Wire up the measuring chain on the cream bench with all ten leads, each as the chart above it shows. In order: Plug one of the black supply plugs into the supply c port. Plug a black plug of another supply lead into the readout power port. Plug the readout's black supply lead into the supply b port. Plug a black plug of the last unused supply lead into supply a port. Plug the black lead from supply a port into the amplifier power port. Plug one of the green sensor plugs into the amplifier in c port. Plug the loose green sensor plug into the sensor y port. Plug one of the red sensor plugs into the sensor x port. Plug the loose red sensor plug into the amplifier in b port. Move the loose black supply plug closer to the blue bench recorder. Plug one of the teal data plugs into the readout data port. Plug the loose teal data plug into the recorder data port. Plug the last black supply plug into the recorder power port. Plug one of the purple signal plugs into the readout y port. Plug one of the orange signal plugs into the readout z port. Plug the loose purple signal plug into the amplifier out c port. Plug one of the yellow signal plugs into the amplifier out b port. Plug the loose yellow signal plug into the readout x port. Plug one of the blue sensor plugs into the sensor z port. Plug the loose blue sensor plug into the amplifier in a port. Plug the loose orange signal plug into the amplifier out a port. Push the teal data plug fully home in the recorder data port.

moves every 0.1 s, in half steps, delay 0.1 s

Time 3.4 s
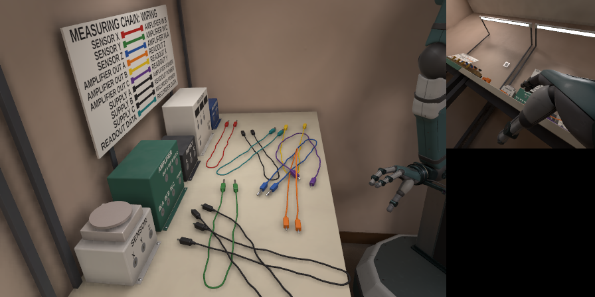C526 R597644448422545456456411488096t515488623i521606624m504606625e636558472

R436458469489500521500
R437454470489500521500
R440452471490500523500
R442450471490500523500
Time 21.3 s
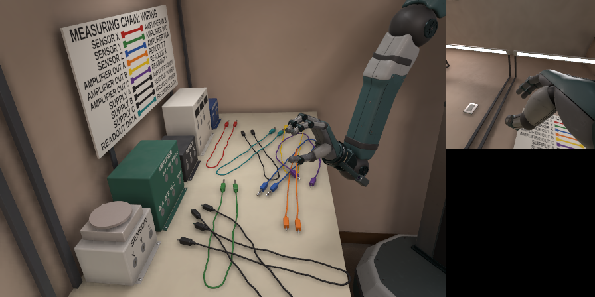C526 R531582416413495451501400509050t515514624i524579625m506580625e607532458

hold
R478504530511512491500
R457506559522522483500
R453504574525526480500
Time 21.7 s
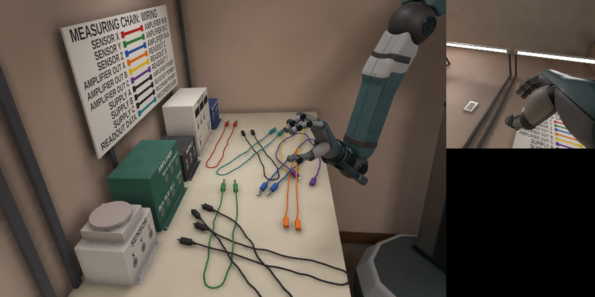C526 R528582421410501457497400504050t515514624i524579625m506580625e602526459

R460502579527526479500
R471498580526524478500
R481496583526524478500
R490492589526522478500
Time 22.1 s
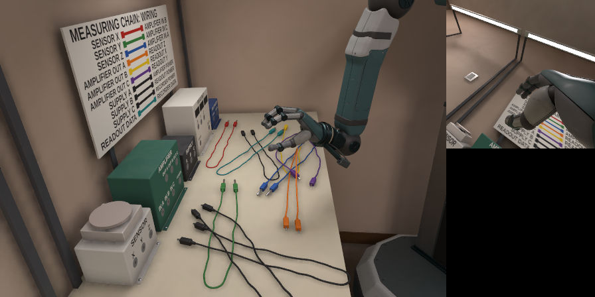C526 R520583438406523476480403486050t515514624i524579625m506580625e592510465

R500490591524522476500
R510486591524520476500
R520484591524520476500
R530482591524518476500
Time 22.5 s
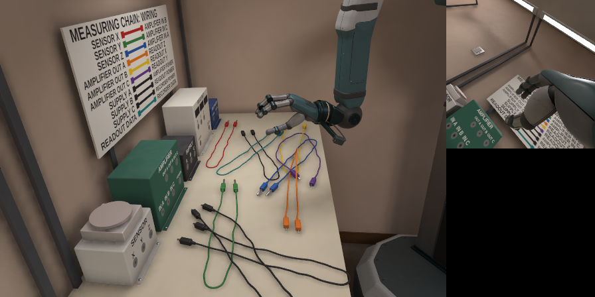C526 R521582458409542498460412473050t515514624i524579625m506580625e586493473

R538480589523518474500
R550476588522516473500
R560474585522516473500
R569472580522514473500
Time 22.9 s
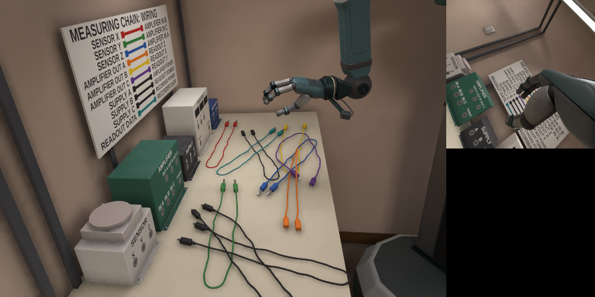C526 R532578478420558517440428465050t515514624i524579625m506580625e584476483

R571472572518512474500
R545482546511508484500
R515494519
hold
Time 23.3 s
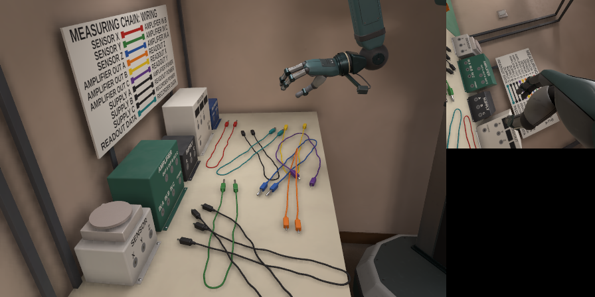C526 R544573490431566530428442463050t515514624i524579625m506580625e585466489

hold
hold
hold
hold
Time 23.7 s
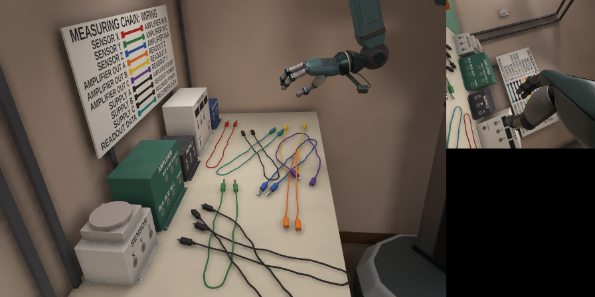C526 R544573490431566530428441463050t515514624i524579625m506580625e585466489

R498500501
hold
hold
hold
E493499
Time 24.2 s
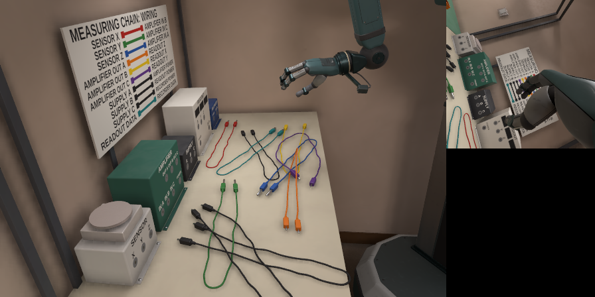C526 R544573491431566530428441463050t515514624i524579625m506580625e585466489

E471498
E440495
E407493
E380491
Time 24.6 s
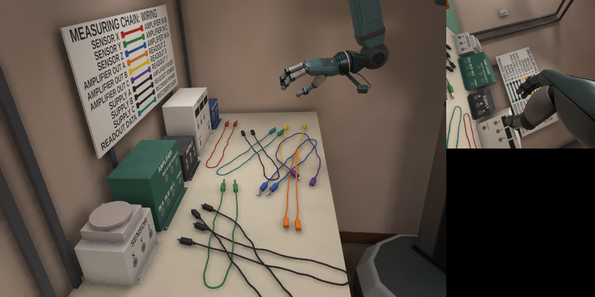C526 R544573491431566530428441463050t515514624i524579625m506580625e585466489

E365490
E363489
E375490
E399492
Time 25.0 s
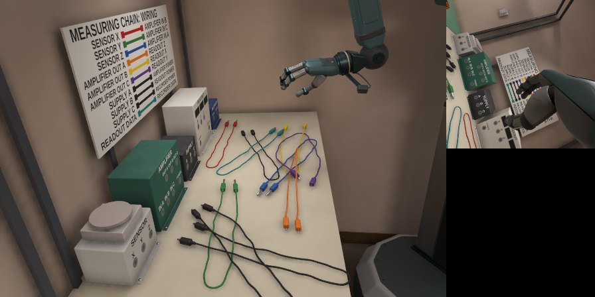C526 R544573491431566530428441463050t515514624i524579625m506580625e585466489

E433495
hold
hold
hold
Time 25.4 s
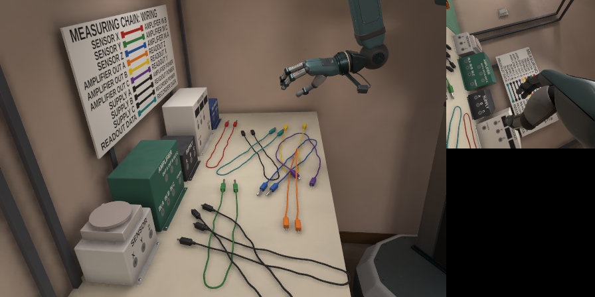C526 R544573491431566530428441463050t515514624i524579625m506580625e585466489

hold
hold
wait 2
R500504500
R500516500e500514500
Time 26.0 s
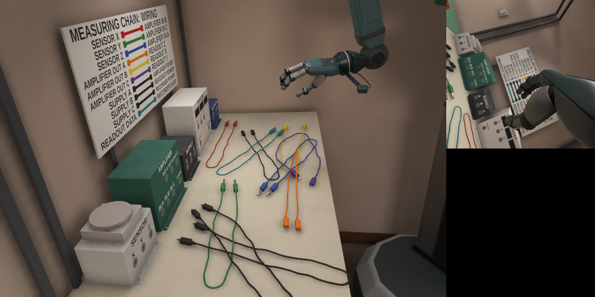C526 R544574491431566530428441463050t515514624i524579625m506580625e585467489

R500532500e500530500
R500546500e500544500
R500554500500500500500e498552500
R500550500e500548500
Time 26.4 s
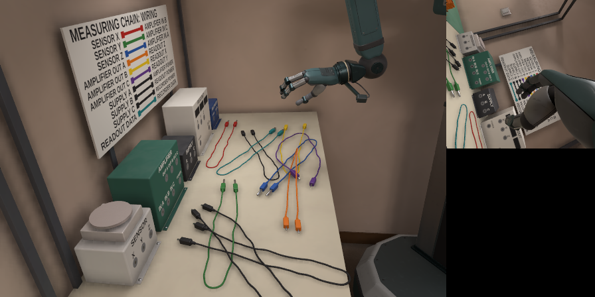C526 R544583490431566530428442463050t515514624i524579625m506580625e585476489

R500544500e500542500
R500542500e500540500
R502542500e500540500
R500538500e500536500
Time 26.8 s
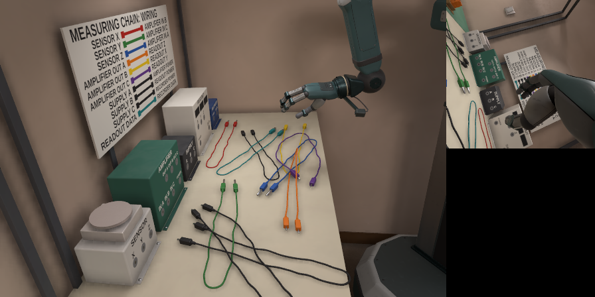C526 R544592490431566530428442463050t515514624i524579625m506580625e585483489

R500528500e502526500
hold
hold
hold
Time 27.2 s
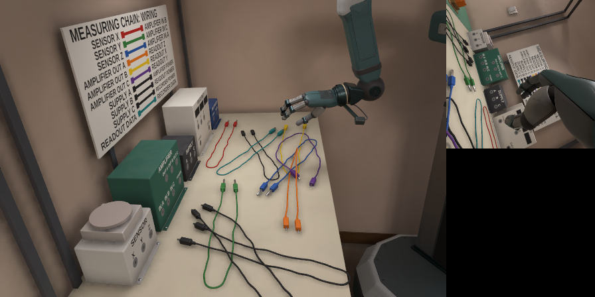C526 R544596490431566530428442463050t515514624i524579625m506580625e585489489

hold
hold
hold
B507500500
B519500500
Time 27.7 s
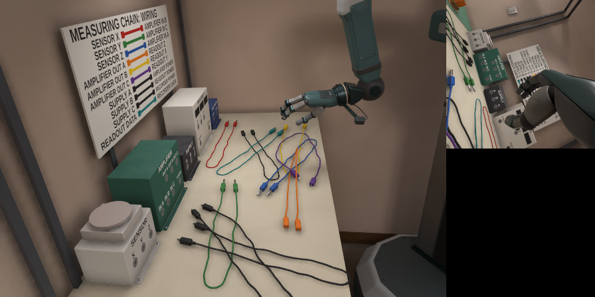C526 R543596490431566530428441463050t515514624i524579625m506580625e584489489

R496504498 B533500500
B545500500
B554500500
B558500500
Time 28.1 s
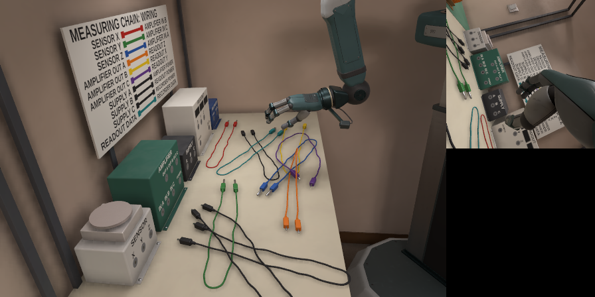C526 R529597484431566530428441463050t515514624i524579625m506580625e572490484

B558500500
B555500500
B547500501
B536500501
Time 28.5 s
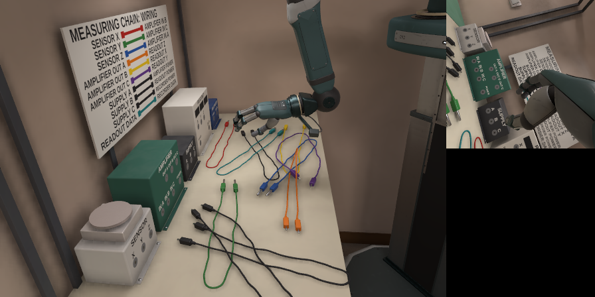C526 R503597474431566530428442463050t515514624i524579625m506580625e545489473

R504498502500500500500 B523500500
hold
hold
R505498506500502500500t500502500i500499500m500499500 B500500500
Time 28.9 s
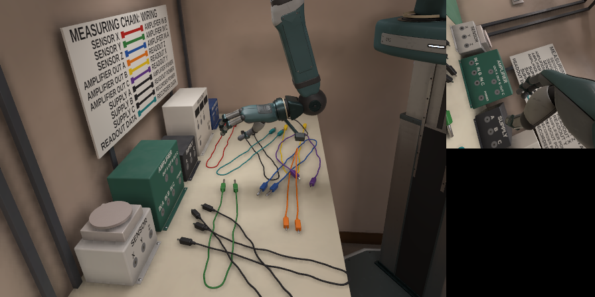C526 R498597472431566530428442463050t515514624i524579625m506580625e539489471

R503506526497506494500t500506500i500495500m500495500
R500516552497514488500
R505522582494520483500i500495500m500495500
R510526604490526479500t500504500i500495500m500495500
